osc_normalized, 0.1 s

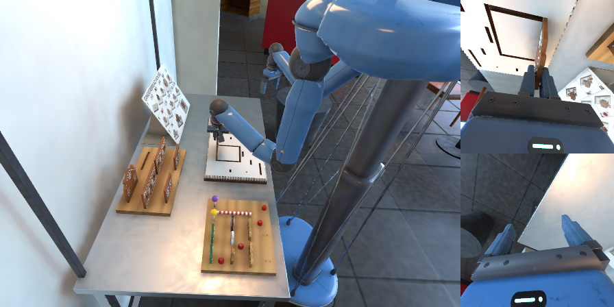R 584 -255 184, 0 0 -100, 0 100 0, 94. L 443 231 135, 29 -26 -92, 66 75 0, 16. Base. Camera -312 860 872, 55 -53 -65, -64 -76 7

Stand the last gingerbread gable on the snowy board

[0.000, 0.000, 0.000, 0.000, 0.000, 0.000, -1.00, -0.013, 0.009, 0.034, 0.000, 0.000, 0.000, 0.67, 0.000, 0.000, 0.000]
